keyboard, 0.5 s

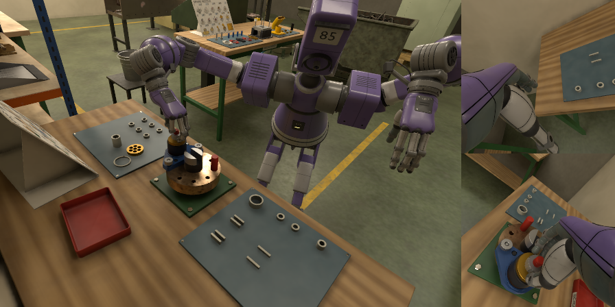R -131 452 687, 0 100 0, 71 0 -70, 36, tips 15 21 125, 24 72 126, 6 72 126, -10 40 63. L 419 348 513, 0 100 0, 34 0 94, 96, tips 15 12 123, 21 -106 124, 4 -106 125, -13 -107 122. Base. Camera 604, 5 60 80, 100 -8 0

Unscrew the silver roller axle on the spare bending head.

R> e52 x1 thumb 0 1 0 ring 0 0 1
